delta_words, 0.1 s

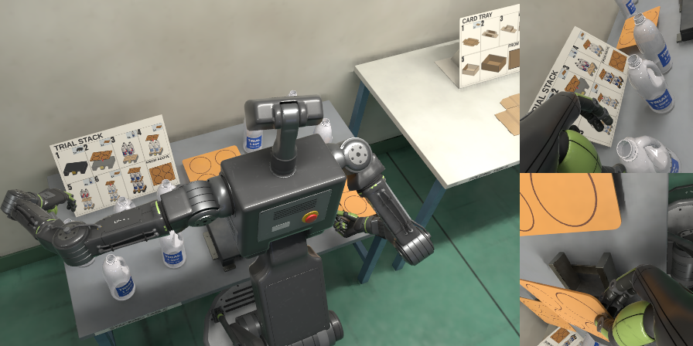R 326 1561 1030, -88 -6 47, -5 100 3, 0, tips 16 42 122, 23 56 124, 6 55 124, -10 43 56, -22 42 51. L -576 1400 895, 0 100 1, -45 1 -89, 51, tips 15 -14 124, 24 -80 126, 6 -80 125, -10 -40 66, -21 -39 60. Base. Camera 1684, 3 79 61, 100 -4 0

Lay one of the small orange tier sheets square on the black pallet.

R left 18 up 18 away 8 ccw 8t501512495i499495498m500496498r500500500l500500500 L right 0 tipaway 0t500500500i500500500m500500500l500500500
